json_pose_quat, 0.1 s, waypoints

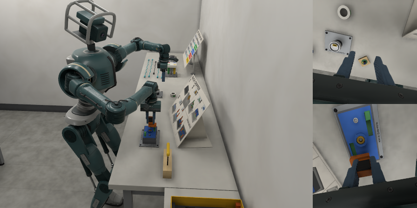R 396 -63 91, 0 0 -100, -97 -25 0, 23. L 345 379 178, 0 0 -100, 25 -97 0, 42. Base. Camera 793 -1294 851, -25 86 -45, 96 29 2
{"right": {"position": [0.396, -0.063, 0.091], "rotation": [0.000, 0.791, -0.612, 0.000], "gripper": 0.023}, "left": {"position": [0.345, 0.379, 0.178], "rotation": [0.001, -0.992, -0.126, 0.002], "gripper": 0.042}, "base": [0.000, 0.000, 0.000]}

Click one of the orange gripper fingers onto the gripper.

{"right": {"rotation": [-0.001, 0.789, -0.615, -0.005], "gripper": 0.000}, "left": {"position": [0.348, 0.380, 0.177], "rotation": [0.000, -0.993, -0.122, -0.003]}, "base": [0.000, 0.000, -0.001]}
